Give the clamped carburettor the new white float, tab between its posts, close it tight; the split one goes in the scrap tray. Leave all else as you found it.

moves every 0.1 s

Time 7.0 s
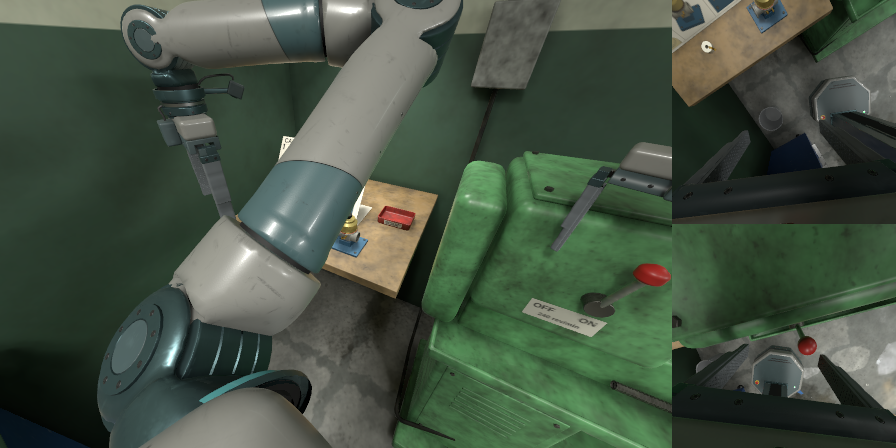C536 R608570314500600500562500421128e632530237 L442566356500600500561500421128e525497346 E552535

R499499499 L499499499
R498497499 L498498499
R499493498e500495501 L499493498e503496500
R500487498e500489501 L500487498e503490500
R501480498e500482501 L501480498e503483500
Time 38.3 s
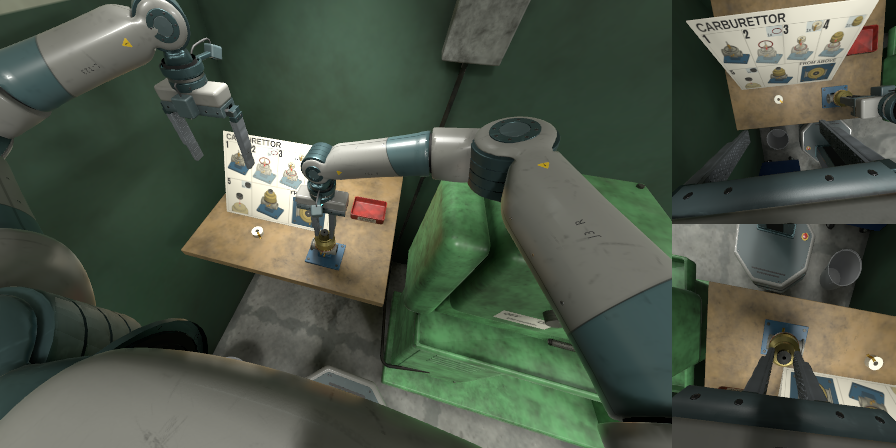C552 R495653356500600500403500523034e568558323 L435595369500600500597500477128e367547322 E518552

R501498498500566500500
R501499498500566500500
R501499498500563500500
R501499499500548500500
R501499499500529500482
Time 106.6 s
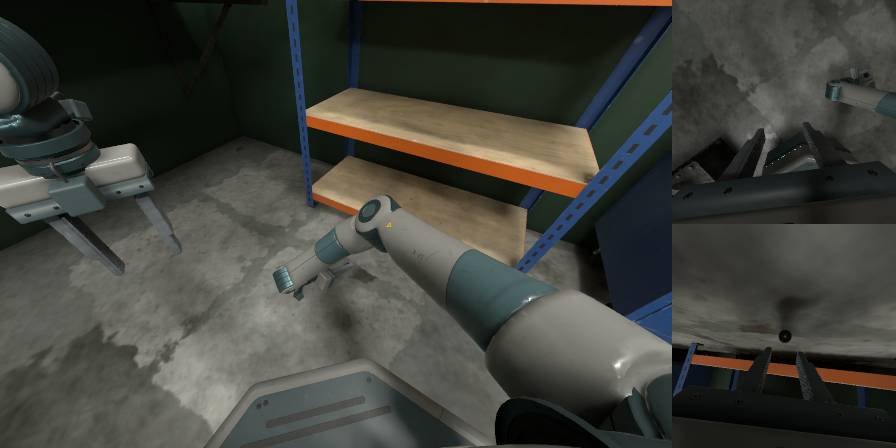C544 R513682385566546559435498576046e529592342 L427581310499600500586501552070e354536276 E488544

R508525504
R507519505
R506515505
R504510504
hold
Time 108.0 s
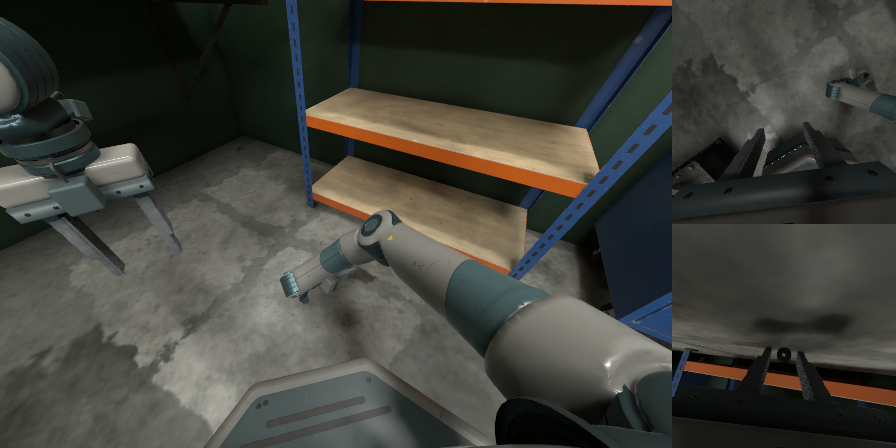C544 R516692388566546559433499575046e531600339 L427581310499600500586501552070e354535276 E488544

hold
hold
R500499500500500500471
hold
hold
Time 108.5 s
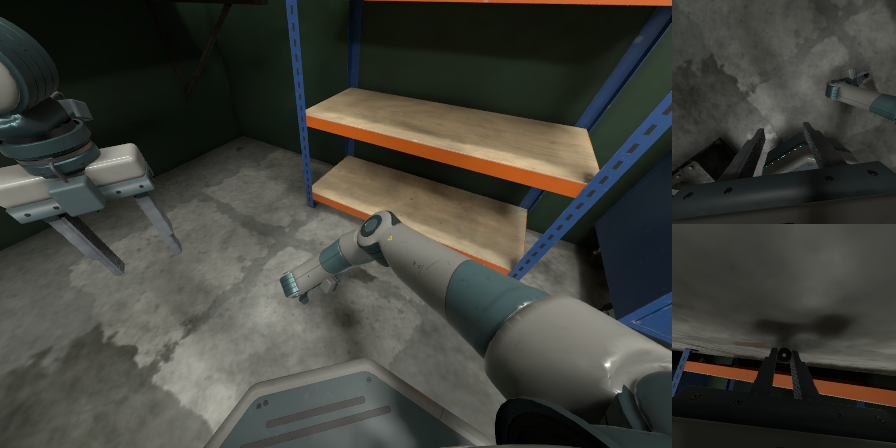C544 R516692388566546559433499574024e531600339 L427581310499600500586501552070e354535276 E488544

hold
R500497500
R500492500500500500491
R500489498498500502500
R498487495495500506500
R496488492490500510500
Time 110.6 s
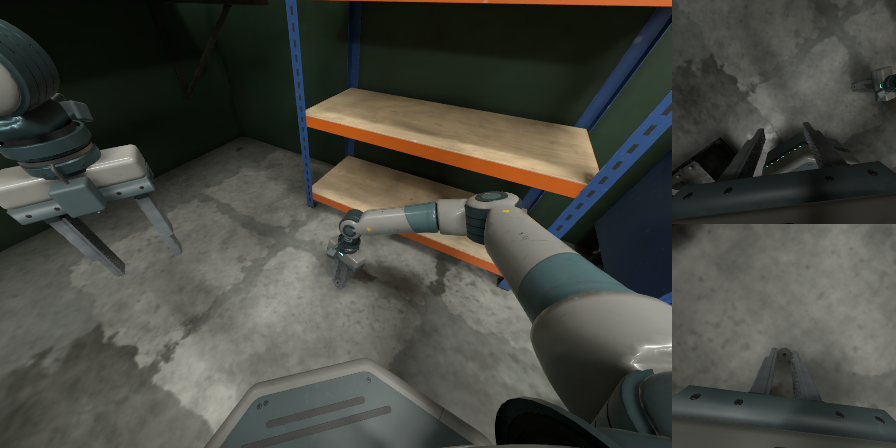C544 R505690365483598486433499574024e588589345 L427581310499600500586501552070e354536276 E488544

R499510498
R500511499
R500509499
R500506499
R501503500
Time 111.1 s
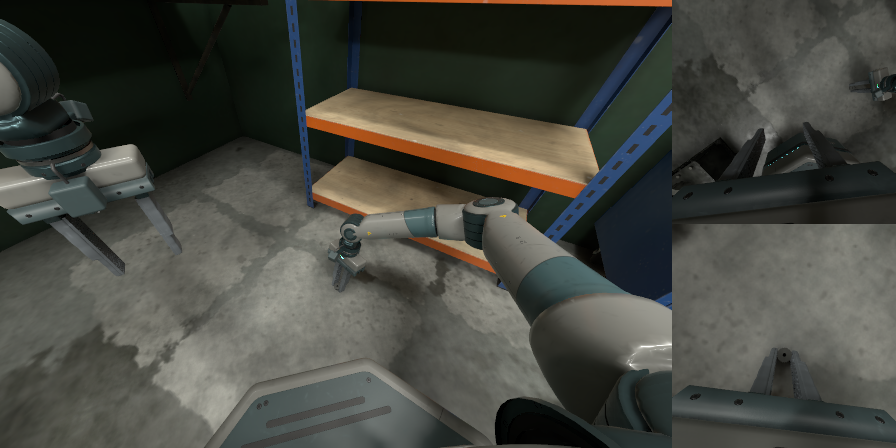C544 R505694365482597485433499574024e587592344 L427581310499600500586501552070e354536276 E488544

hold
hold
R500500500
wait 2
R500500500500500500519
hold
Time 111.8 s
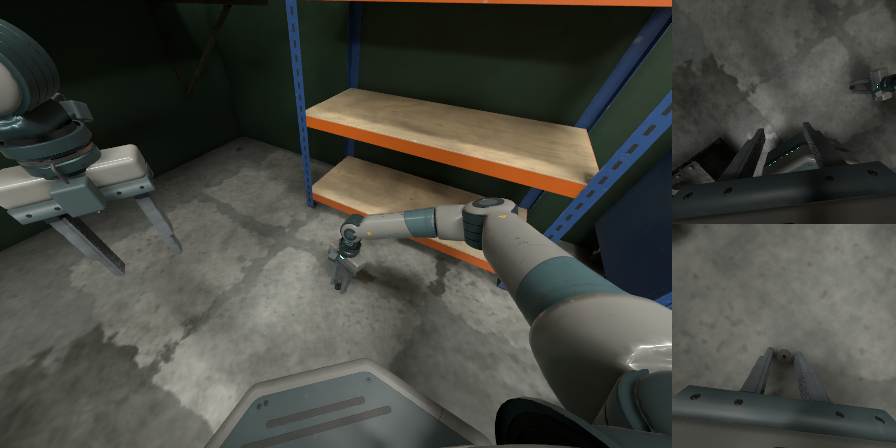C544 R505694365482597485433500574039e587593344 L427581310499600500586501552070e354536276 E488544

hold
hold
R500499500502500498500
R500498499507500493500
R500498499511500488500
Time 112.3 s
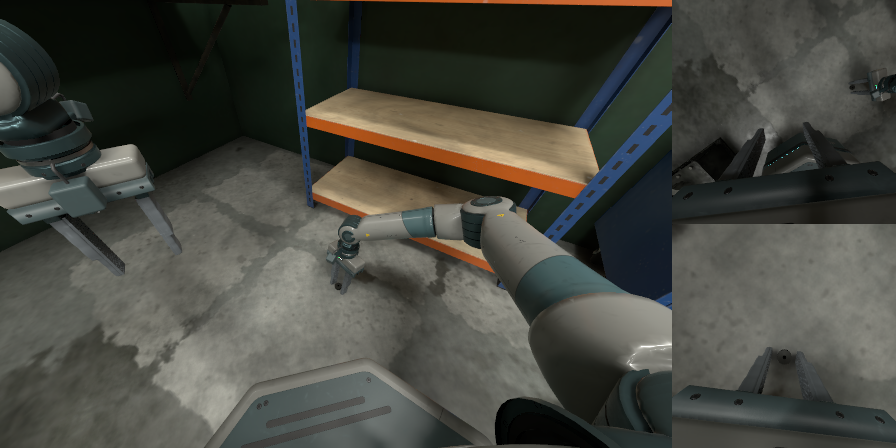C544 R505694365487599489433499574043e586592344 L427581310499600500586501552070e354536276 E488544

R499499500513500486500
R499500501511500488500
R500501501507500492500
R500501500
hold
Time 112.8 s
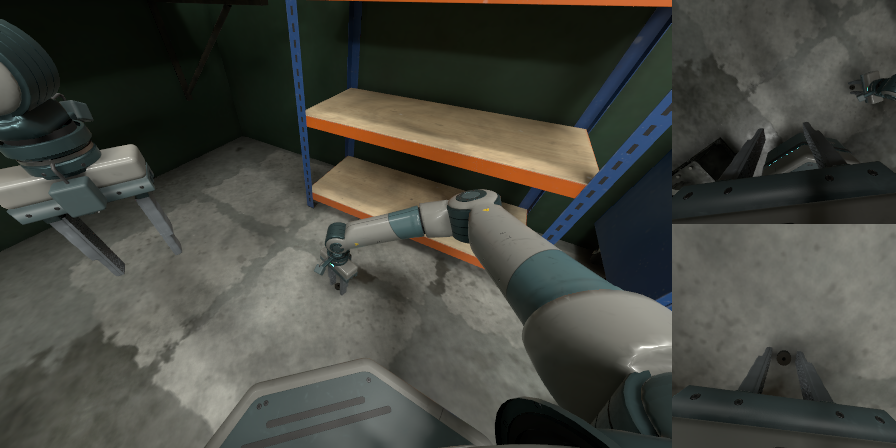C544 R505695365500600501433499574043e579590346 L427581310499600500586501552070e354536276 E488544

hold
R500499500
hold
hold
R500499500500500500473
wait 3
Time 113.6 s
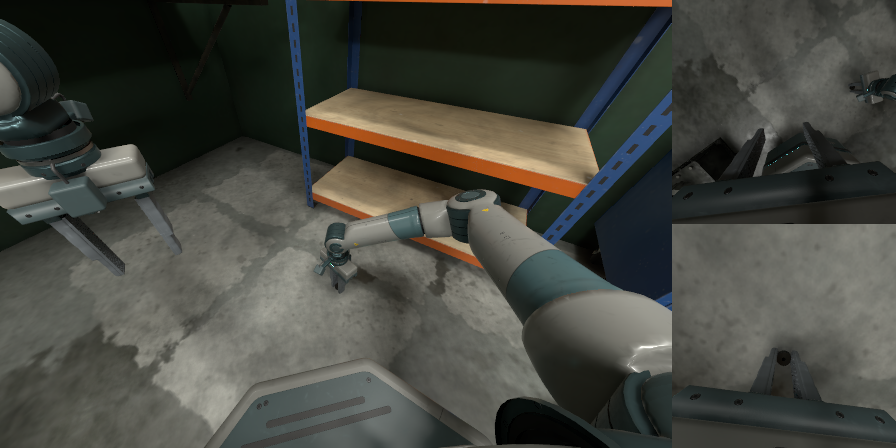C544 R505695365501600501433500574024e579590346 L427581310499600500586501552070e354536276 E488544

R500492500500497500500
R500480500500492500491e504485504
R499465500500484500500e505475507
R498453498500474500500e506467508
R496446495500463500500e505464508
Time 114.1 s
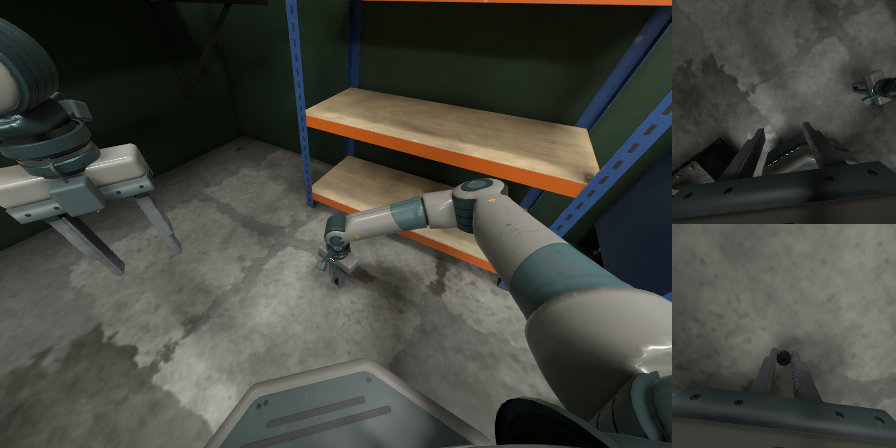C545 R505685364500600501421499562024e580582348 L427581310499600500586501552070e354536276 E488544

R494444491499451500500e502460508
R492447489499443499500
R490451487499438499500
R488455486499436499500
R488457486499435500500
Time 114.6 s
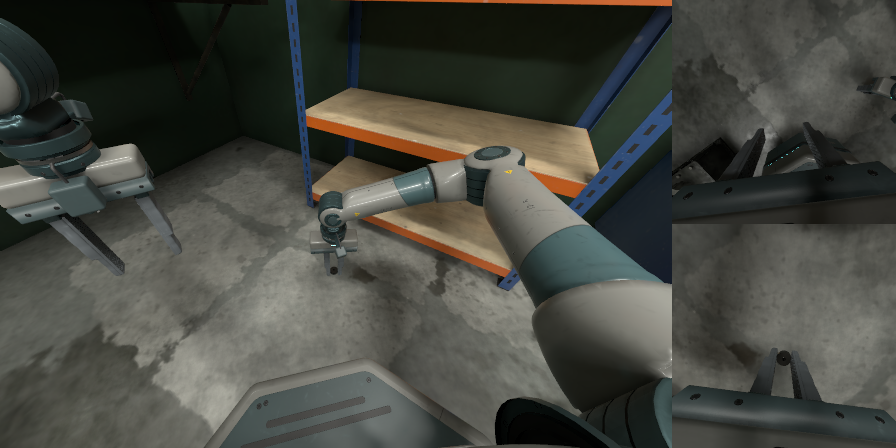C544 R501663360500600501401500483024e580566351 L427581310499600500586501552070e354536276 E488544

R488457487500435500500e493470503
R488457487500436500500e492468503
R488456487500436500500
R488457487500436499500
R488456486499435499500
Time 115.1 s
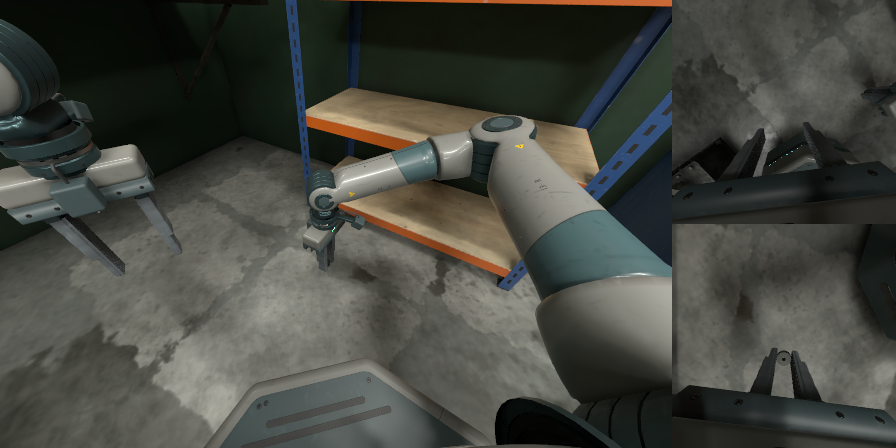C544 R496644354500600501459501409024e577553352 L427581310499600500586501552070e354536276 E488544

R489456486499435499500
R489457486499435499500e492473499
R489457487500436500500
R489457486500435500500
R489457486500435500500
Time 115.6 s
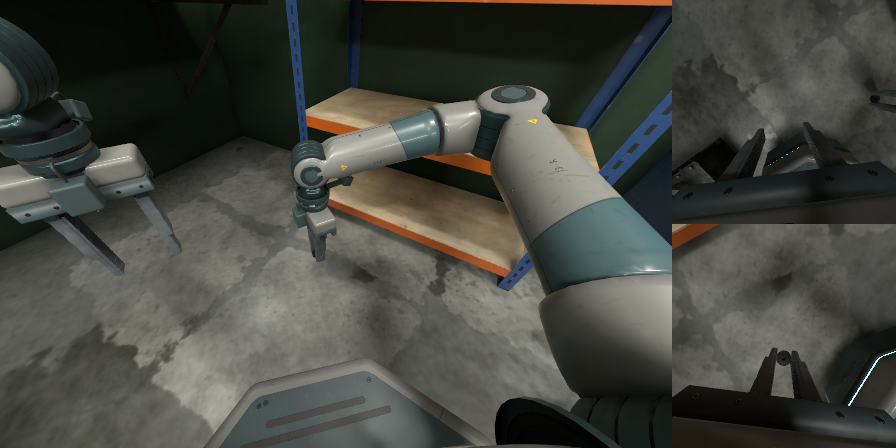C544 R491627349500600501545501410024e574541352 L427581310499600500586501552070e354536276 E488544

R488457486499435499500
R488457486500436499500e489481498
R488457486500436499500e489482498
R488457486500435500500e488481497
R488458486500435499500
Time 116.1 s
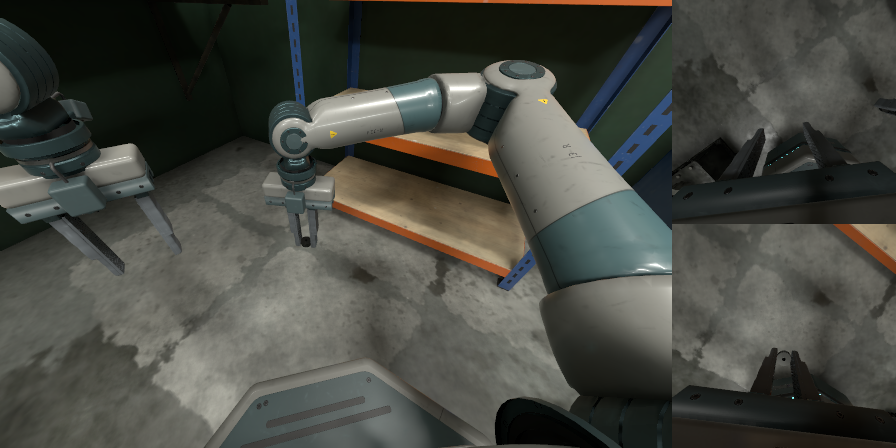C544 R485607342500600501600500497024e570533351 L427581310499600500586501552070e354536276 E488544

R489458486500435499500
R489457486500436499500
R489457486499436500500
R490460487500440500500e486491498
R491466489500447500500e488491498
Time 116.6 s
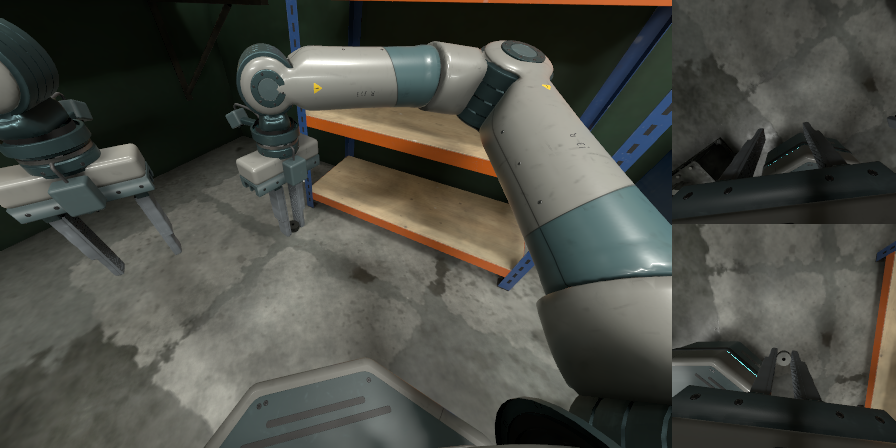C544 R480588336500600500559500581024e564527350 L427581310499600500586501552070e354536276 E488544

R494475492500461499500
R497486496
R499494498500492500500
hold
hold
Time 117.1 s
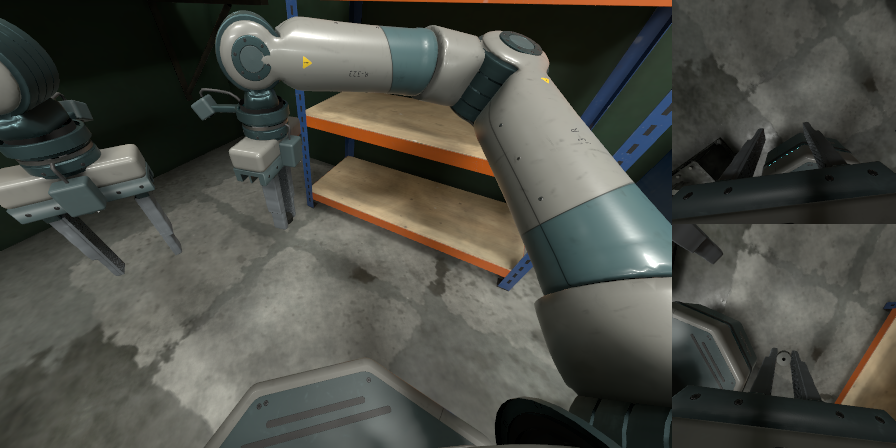C544 R479582335500600501529499596024e561525349 L427581310499600500586501552070e354536276 E488544

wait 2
R501496500 L501496500
R501492500e500494500 L501492500e500494501
R500488500e500489500 L501488500e500490501
R500484499e499485500 L500484499e500485500
R500481499e499483501 L500481499e500483500
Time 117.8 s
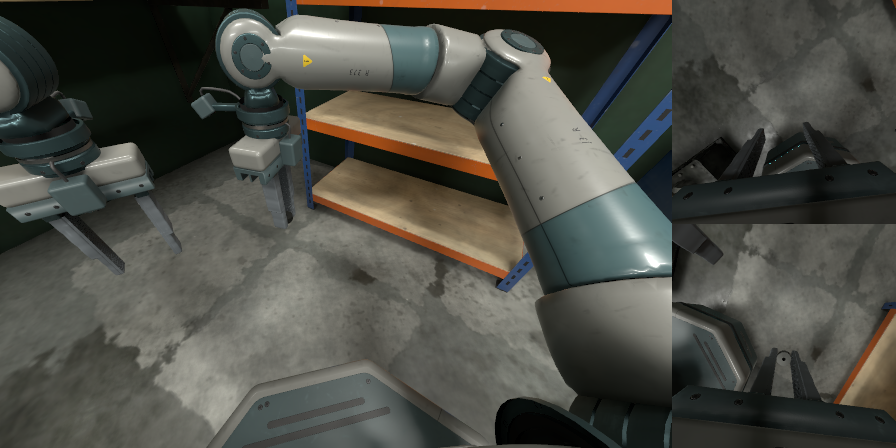C544 R479582335500600501529499596024e561525349 L427581310499600500586501552070e354535276 E488544

R501477499e500479501 L500477499e500479500
R501473500e500475500 L501473499e500475501
R501470500e500473500 L501470500e501473501
R501467500e499472499 L501467500e501471501
R500469499e499474500 L501469500e501473501
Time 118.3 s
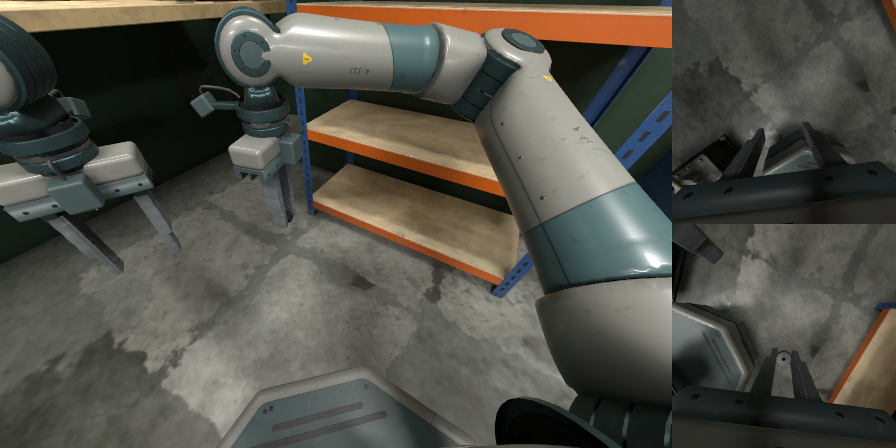C544 R479581335500600500529499596024e561524349 L427580310499600500586501552070e354535276 E488544

R500471499e499474500 L501471499e501474501
R500473500e499475500 L500473499e500476501
R501473500e500475500 L500473499e500476501
R501473500e500476500 L500473500e500475501
R501475499e500476501 L501475500e500476501
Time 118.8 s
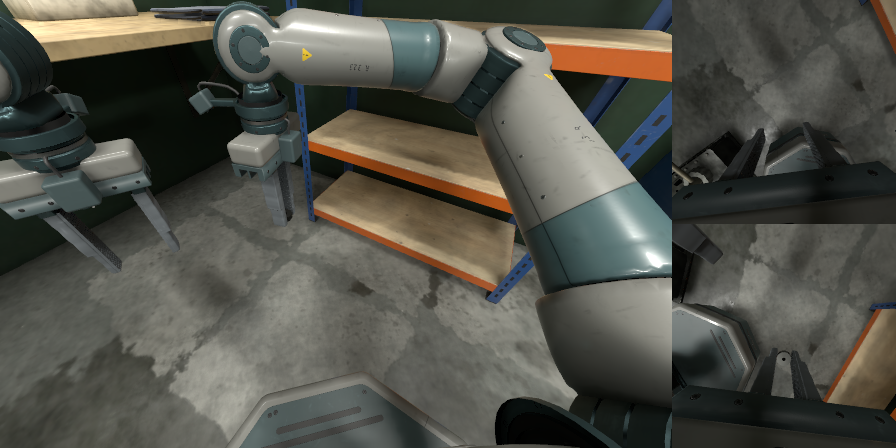C544 R479580334500600501529499596024e561524349 L427579310499600500586501552070e354535276 E488544

R501473499e500475500 L501472500e500474501
R501473500e500475500 L501473499e500475501
R501473500e500476500 L501473499e500475501
R500475500e499477501 L501475499e500476501
R500474499e499475501 L501474500e500475501
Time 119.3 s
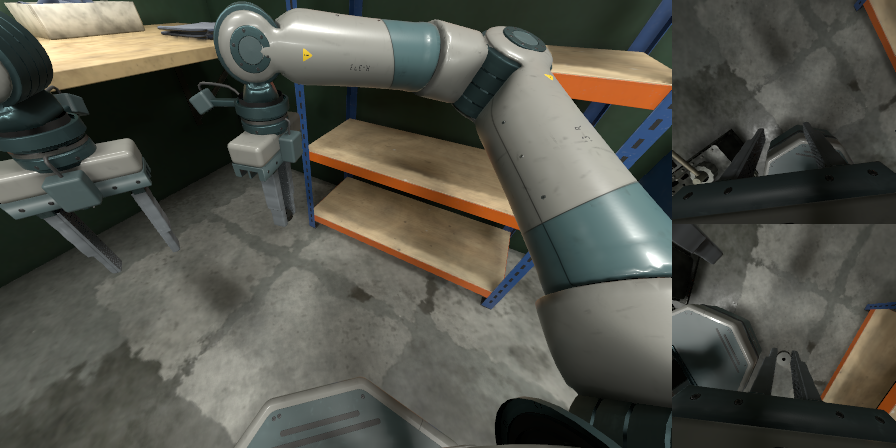C544 R479581335500600501529499596024e561524349 L427579310499600500586501552070e354535276 E488544

R500472499e499474500 L501472500e500473501
R501472499e500474500 L501472499e500474500
R501473499e500476500 L501473499e500475500
R501474500e500477500 L500474499e500477501
R501474500e500477500 L500474500e500477501
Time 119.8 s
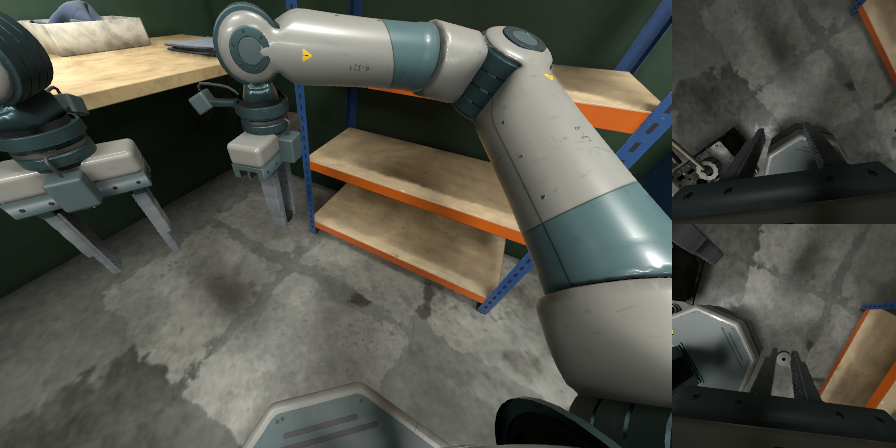C544 R479580334500600501529499596024e561524349 L427579310499600500586501552070e354535276 E488544

R501474500e500477500 L500474500e500477501
R501476499e500478501 L501476500e500477501
R501474499e500476501 L501475499e500476501
R501473499e499474501 L501473499e500474501
R501471499e500473500 L501471499e500473501
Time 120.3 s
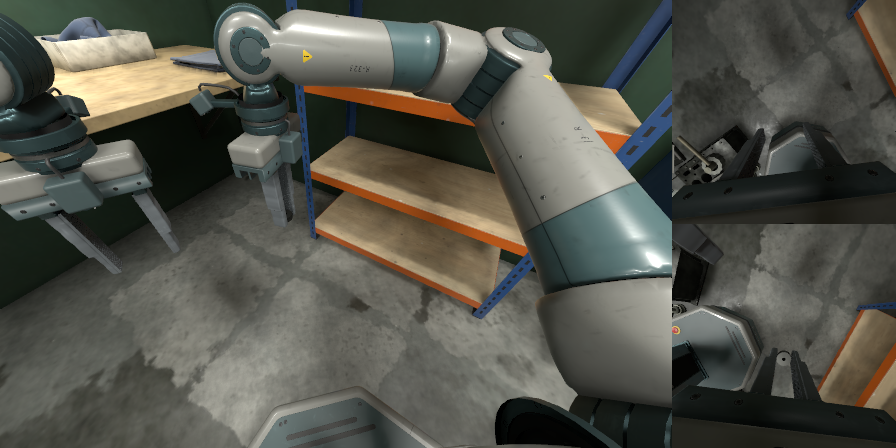C544 R479581334500600501529499596024e561524349 L427580310499600500586501552070e354535275 E488544

R501471499e499473500 L501470499e501473501
R501471500e499474500 L501471499e501474501
R501473500e499476500 L501473500e500475501
R501474500e499476500 L501474500e500476501
R501474499e499476500 L501474500e500476501
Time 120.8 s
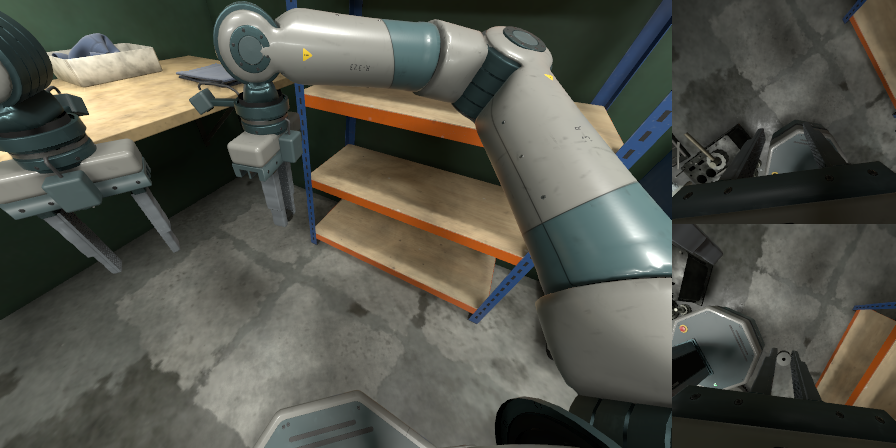C544 R479580334500600501529499596024e561524349 L427579310499600500586501552070e354535275 E488544

R501474499e499476500 L501474499e500476501
R501474499e499476501 L501474499e500476501
R500474499e499476501 L501474499e500475501
R500473500e499475501 L501472499e500474501
R501471499e499473500 L501471499e500473501
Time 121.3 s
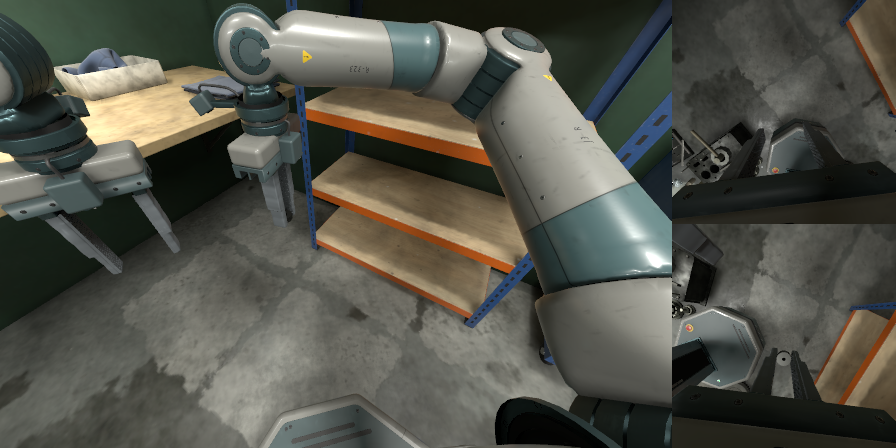C544 R479581334500600501529499596024e561524349 L427580310499600500586501552070e354535275 E488544

R501471499e500473500 L501470499e500473501
R501471499e500473500 L501471499e500473501
R501473500e500475501 L501473500e500474501
R501476500e500476501 L501476500e500475500
R501480499e500479501 L501480499e499479500
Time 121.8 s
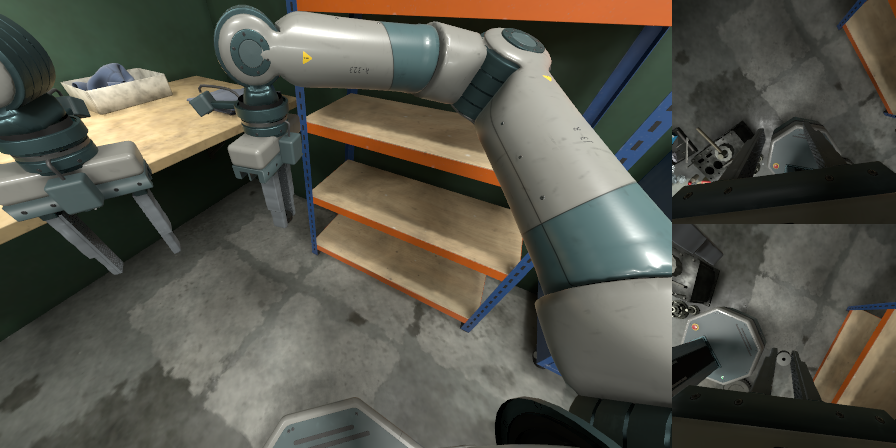C544 R479581334500600501529499596024e561524349 L427580310499600500586501552070e354535275 E488544

R501484499e500484501 L501483499e500484500
R501487499e500489501 L501487499e500489501
Le500494501
R501495499 L501495500
hold
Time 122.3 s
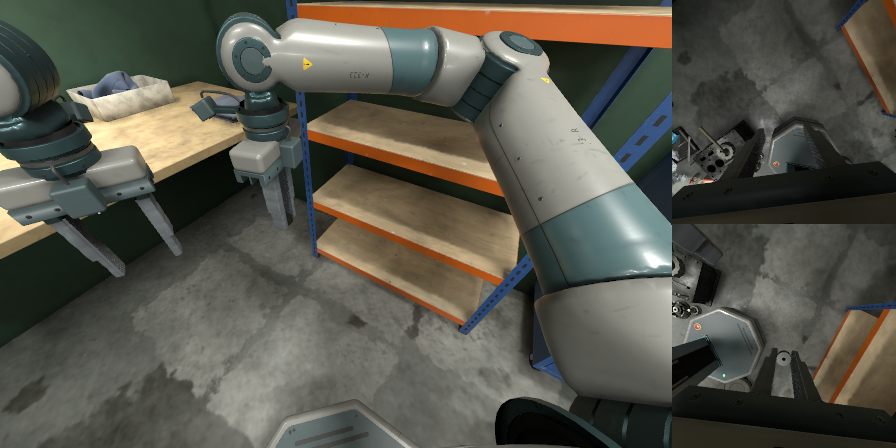C544 R479583334500600501529499596024e561525349 L427582310499600500586501552070e354536275 E488544

hold
L501498499
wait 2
R501498500
R501496500 L501496499
R502493499e500496500 L501493499e500495501
R502489499e500491500 L501489499e500491501
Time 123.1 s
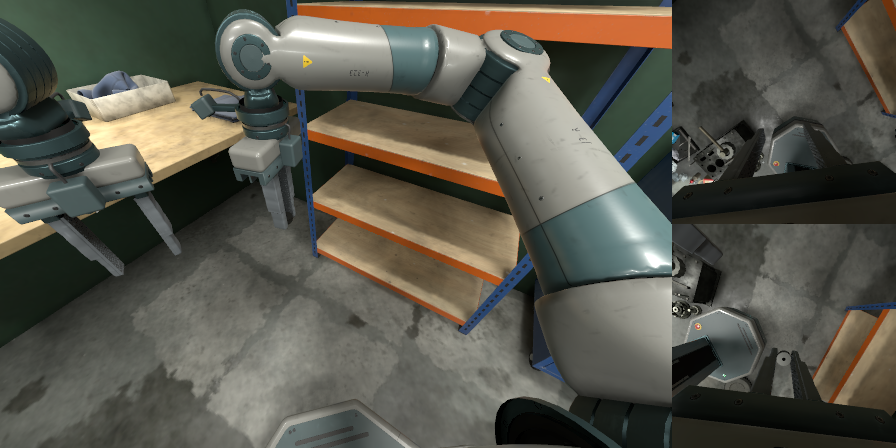C545 R479582334500600500529499596024e562525349 L427581309499600500586501552070e354536275 E488544

R501485499e500486500 L501485499e500486501
R501481499e499483500 L501481499e500483501
R501477499e499480501 L501477500e500479501
R501474499e499477501 L501474500e501476501
R501471499e499474500 L501470499e501474501
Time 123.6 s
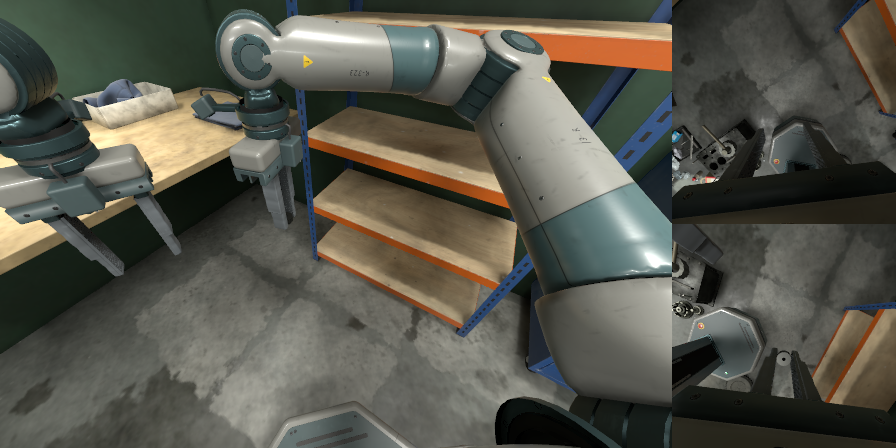C544 R479582334500600501529499596024e562525349 L427581310499600500586501552070e354536275 E488544

R501467499e499472499 L501467499e501473501
R501469499e499474500 L501469499e501474501
R501471500e500475500 L502471499e501474501
R501475500e500477501 L502475499e501477501
R501475500e500477500 L501475499e500477501
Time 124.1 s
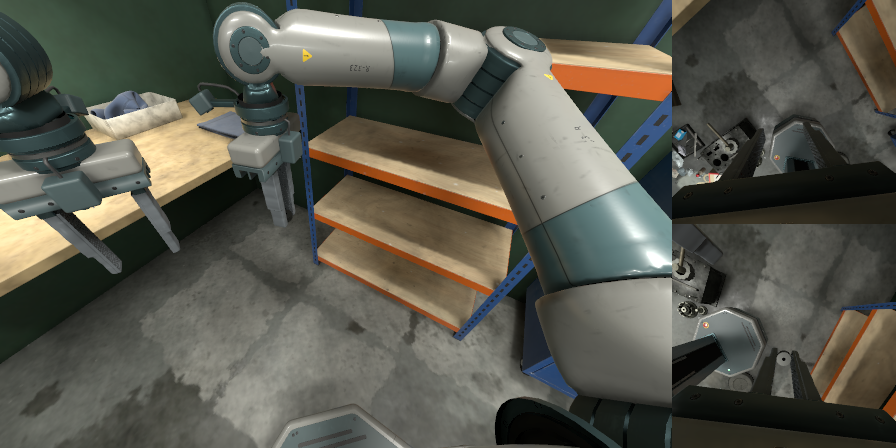C544 R479581334500600500529499596024e562524349 L427579309499600500586501552070e354535275 E488544

R501474499e500477500 L501475499e500477501
R501475499e499477501 L501475499e500477501
R501474499e499476501 L501474499e500476501
R501473499e500475501 L501473499e500475501
R501472499e500474500 L501471499e500474501
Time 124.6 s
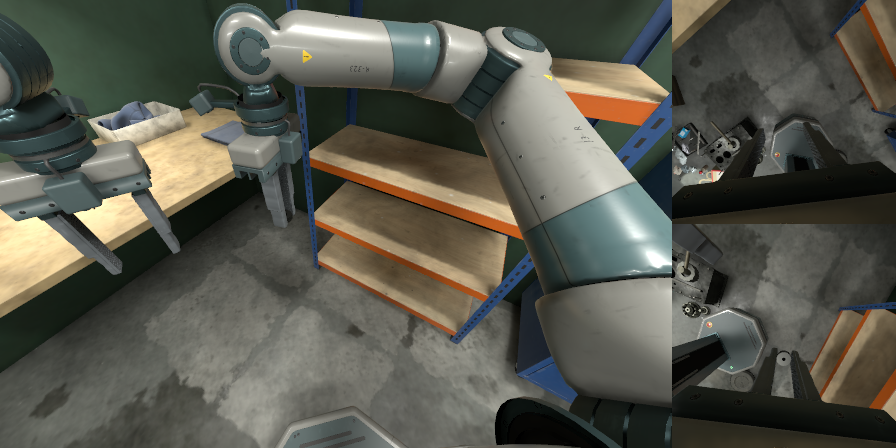C544 R479581334500600501529499596024e562524348 L427580309499600500586501552070e354535275 E488544

R501473499e500475500 L501472499e501475501
R502474499e500477500 L501473500e501476501
R502476499e500479501 L501476500e501478501
R501474499e500478501 L502475499e501477501
R501475499e499478501 L502476499e500477501
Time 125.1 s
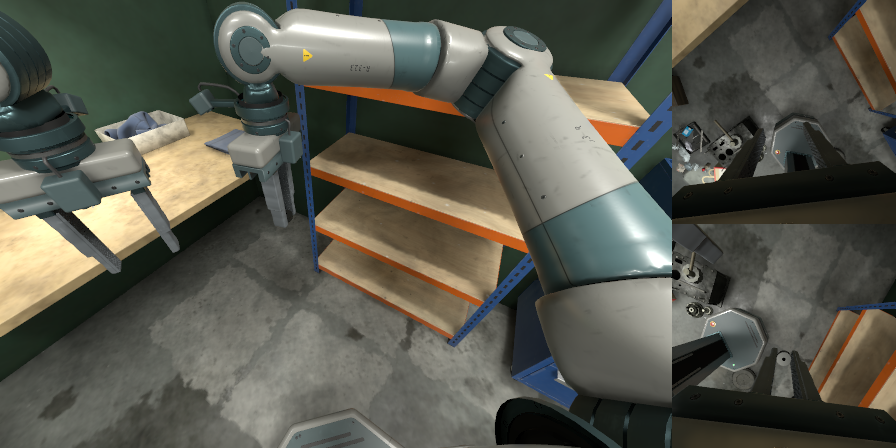C544 R479580334500600501529499596024e562524348 L427579309499600500586501552070e354535275 E488544

R501473499e499476500 L501474499e500476501
R501474499e500476500 L501474499e500476501
R501474499e500476500 L501474499e500476501
R501474499e500477501 L501474499e500476501
R501473499e500475501 L501472499e501475502
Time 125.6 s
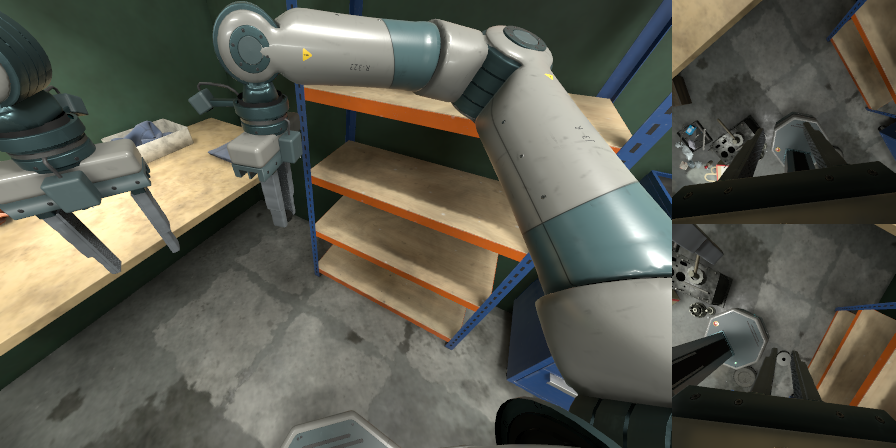C544 R479580334500600501529499596024e562524348 L427579309499600500586501552070e354535275 E488544

R502471499e500474500 L501471499e501474502
R502472499e500475500 L502472499e501475501
R502475499e500478500 L502475499e501477501
R501478499e499480501 L502478499e500480501
R501477500e499479501 L501477499e500478501
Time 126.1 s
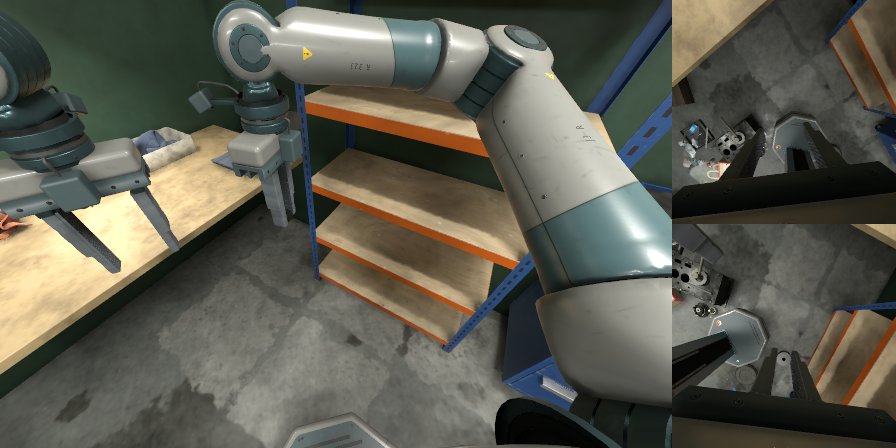C544 R479580334500600501529499596024e562524348 L427579309499600500586501552070e354534275 E488544

R501475499e499476501 L501475499e500476501
R501473499e500475501 L501473499e500475501
R501471499e500474500 L502471499e501474501
R502473499e500476500 L502473499e501476501
R502475499e500478500 L502474499e501477501
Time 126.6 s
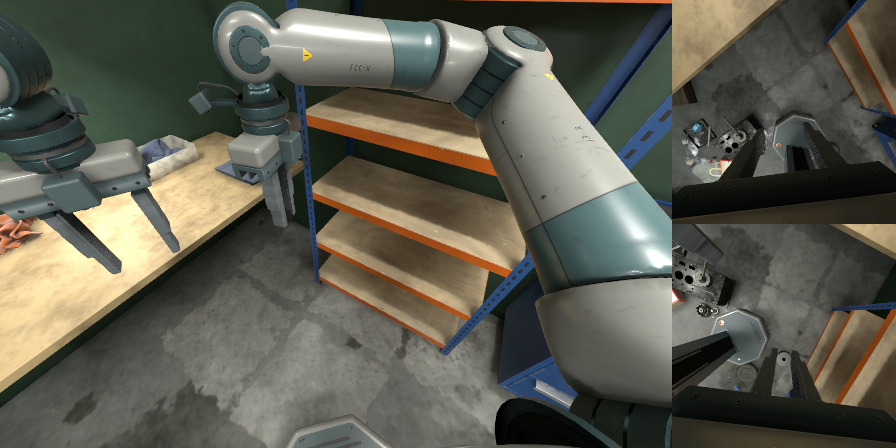C544 R479580334500600501529499596024e562524348 L427579309499600500586501552070e354534275 E488544

R502477499e499480501 L501477499e500479501
R501476499e499478501 L501476499e500478501
R501474499e499476501 L501474499e500477501
R501473499e499475500 L501473499e500475501
R501474499e500476500 L502474499e501476501
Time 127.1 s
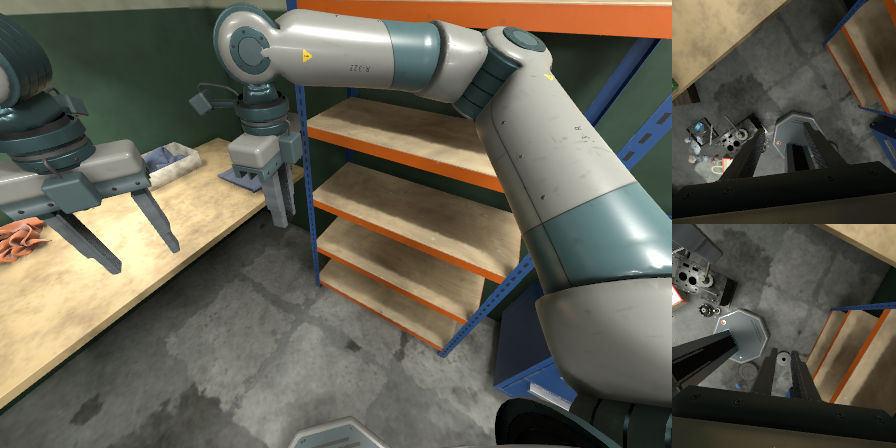C544 R479581334500600501529499596024e562524348 L427580309499600500586501552070e354535275 E488544

R502476499e500479501 L502476499e501478501
R502477499e500479501 L502477499e500479502
R502478499e500478501 L501478499e500478501
R501480499e499479501 L501480499e499479501
R501483499e499484501 L501483499e500483501
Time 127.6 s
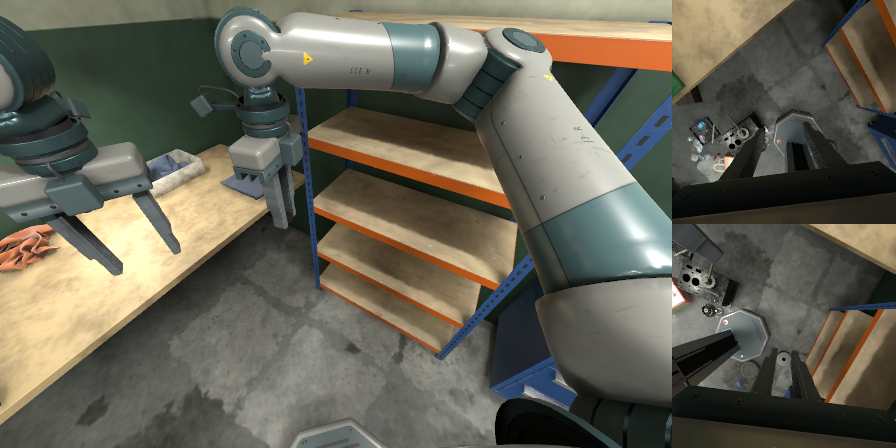C544 R479582334500600501529499596024e562524348 L427581309499600500586501552070e354535275 E488544

R501487499e499489501 L502487499e500488501
R502492499 L502491499
R502495499
hold
hold
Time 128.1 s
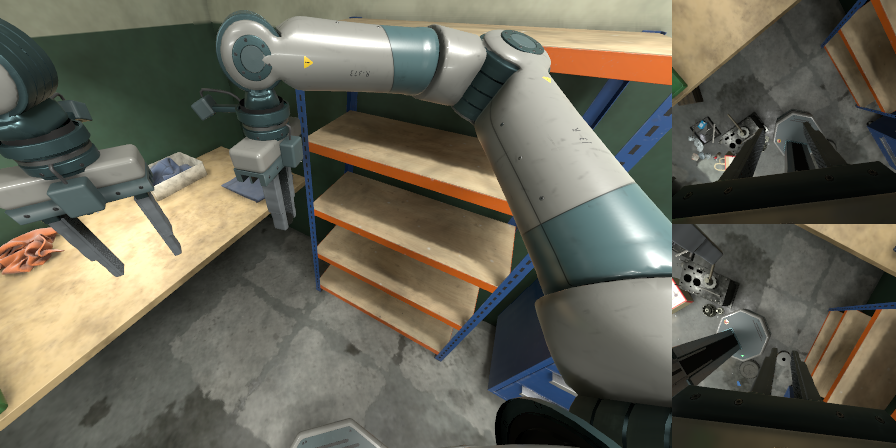C544 R479582334500600501529499596024e562525348 L427581309499600500586501552070e354535275 E488544

hold
hold
E512503
E538510
E570519
E593525
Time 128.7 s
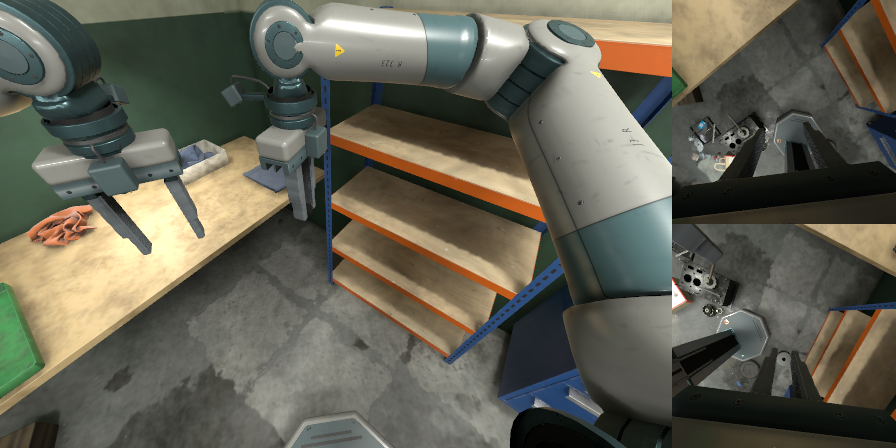C547 R493581337500600500541499591024e577524340 L439580319499600500592501540070e362534294 E496546

E598526
E580521
E549513
hold
hold
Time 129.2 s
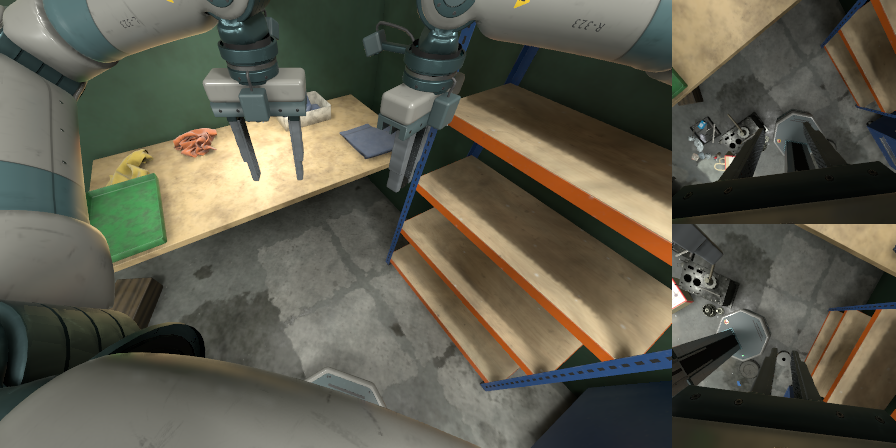C552 R534579334501600500572499569024e613522306 L477578338499600500600501503070e396532344 E518552

hold
hold
hold
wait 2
B495500500
B486500501
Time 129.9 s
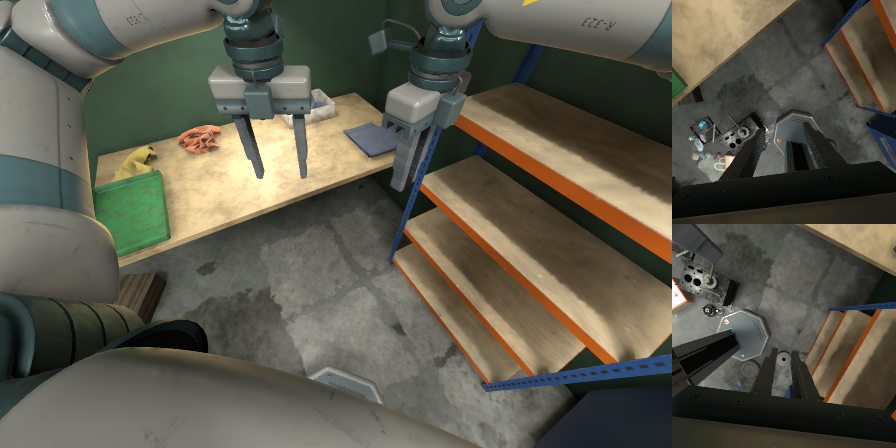C553 R534579334501600500573500568024e613522304 L478578338499600500600501502070e397532344 E518552

B477500501
B469499501
R499497494 B461499501
B454499502
B448499502
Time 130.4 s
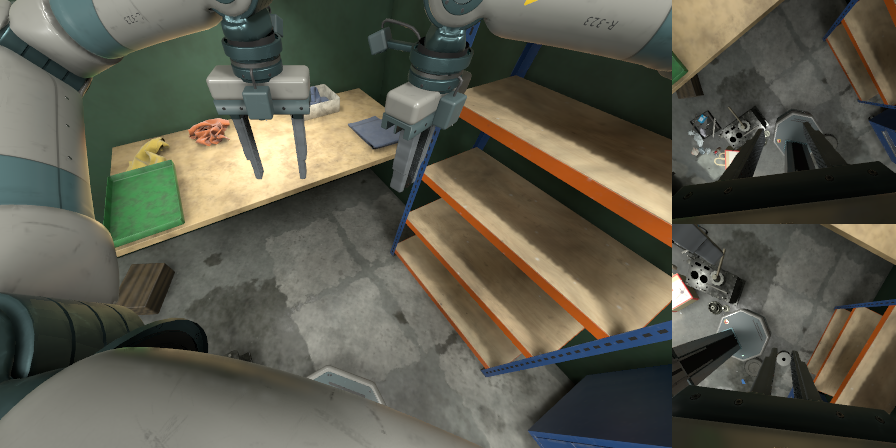C553 R534579333501600500573499569024e614522307 L477578338499600500600501502070e398532347 E518552

B443499503
B439499503
B435499503
B432499503
B431499503
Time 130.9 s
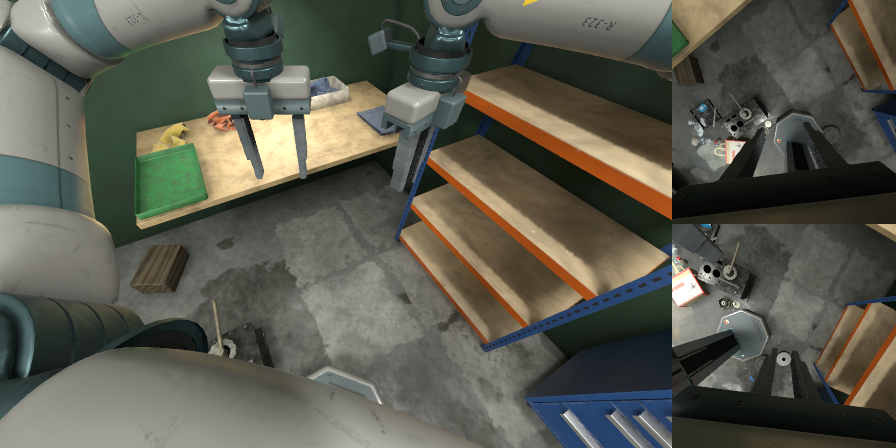C553 R534579333501600500573499568024e615522308 L478578338499600500600501502070e398532348 E518552

B431499503
B432499503
B434499503
B437499502
B441499502
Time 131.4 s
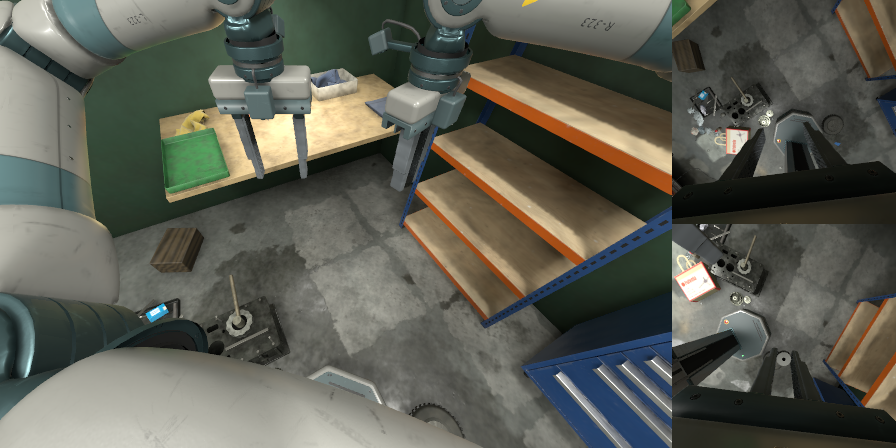C552 R535579334501600500573499568024e615522308 L478578338499600500600501502070e398533349 E518552

B446499502
B452499502
B458499502
B466499502
B474500501
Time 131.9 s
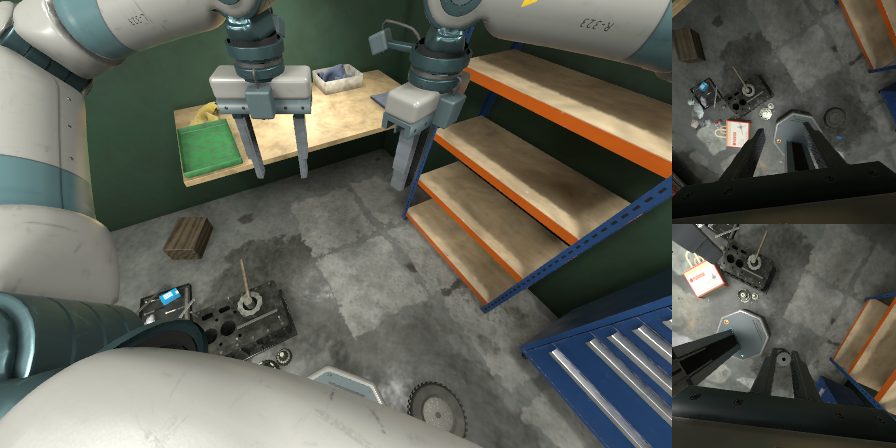C552 R535579334501600501573499568024e614522306 L478578339499600500600501502070e398533346 E518552

B483500501
B491500501
B496498497
B495492489
B490485480
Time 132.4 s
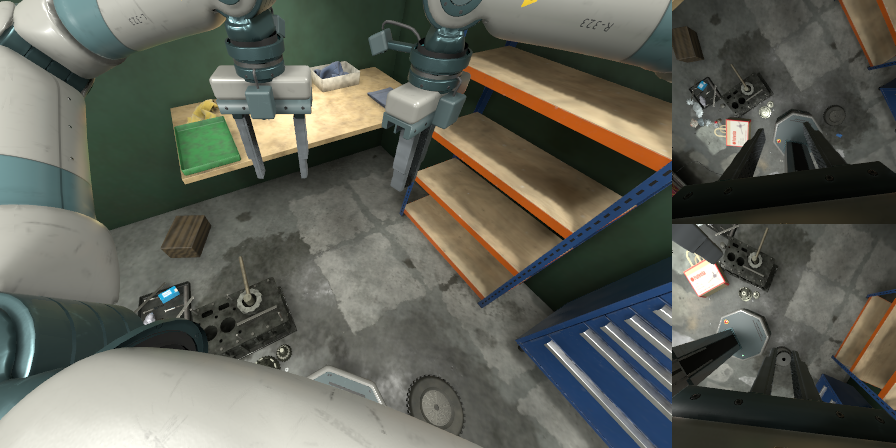C553 R535580333501600500573499568024e614522305 L478579338499600500600501502070e397532343 E518552

B483478470
B477471460
B472464451
B467459444
B464455437
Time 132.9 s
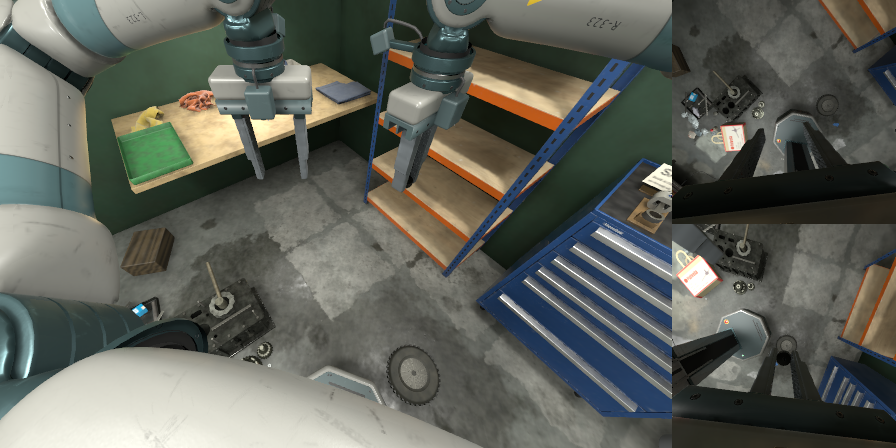C553 R535579333500600500573499568024e610522309 L478578337499600500600501502070e393532345 E518552

B461453432
B458450429
B456448426
B456448425
B457449426
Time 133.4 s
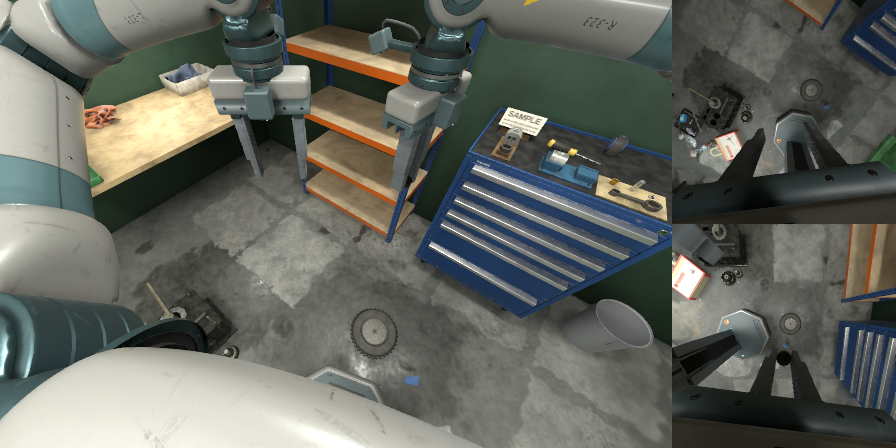C553 R534579333500600500573500568024e608522310 L477578338499600500600501502070e390532345 E518552

B458449428
B460452432
B464456437
B468460443
B472465450
